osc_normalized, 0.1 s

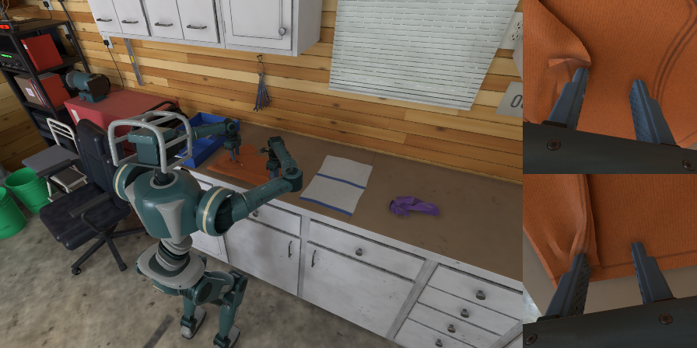R 537 -205 28, -6 1 -100, 100 -2 -6, 40. L 625 94 28, 4 -2 -100, 100 0 4, 40. Base. Camera -501 -713 984, 68 38 -63, 46 -89 -5

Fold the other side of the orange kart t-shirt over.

[0.032, 0.000, 0.010, -0.006, -0.045, -0.001, 0.03, 0.027, 0.003, 0.008, -0.002, -0.026, 0.001, 0.03, 0.000, 0.000, 0.000]
